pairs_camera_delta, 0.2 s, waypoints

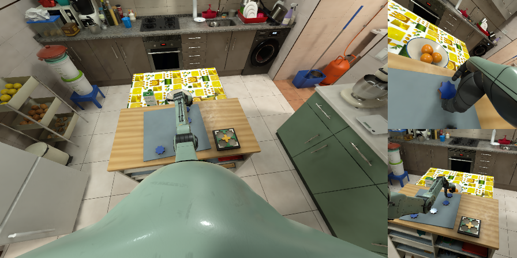R -67 -176 1069, 0 53 85, 31 -81 50, 43, tips 20 14 148, 20 98 150, 8 52 89, -13 49 79. Camera 847, 0 -54 -84

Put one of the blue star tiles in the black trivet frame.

position x=+0 y=+5 z=+6 rotation rx=+0.0 ry=+0.0 rz=+0.1 thumb thumb_x=+0 thumb_y=-1 thumb_z=+0 index index_x=+0 index_y=+0 index_z=+0 middle middle_x=+0 middle_y=+0 middle_z=+0 ring ring_x=+0 ring_y=+0 ring_z=+0
